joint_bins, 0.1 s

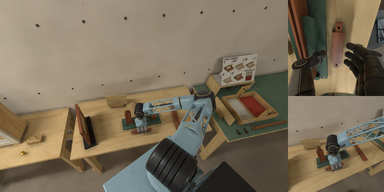R joints 76 103 57 114 63 -68 72, 518 -184 64, -1 -2 -100, -91 41 0, 57, tips 0 -42 176, 30 39 178, 0 39 178, -30 39 178. Torso joints 853. Camera 4 157 1182, 54 -39 -74, -59 -81 0

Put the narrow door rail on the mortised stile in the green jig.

129 129 126 128 127 130 127 96 128 128 128 128 128 128 128 128 128 128 128 128 128
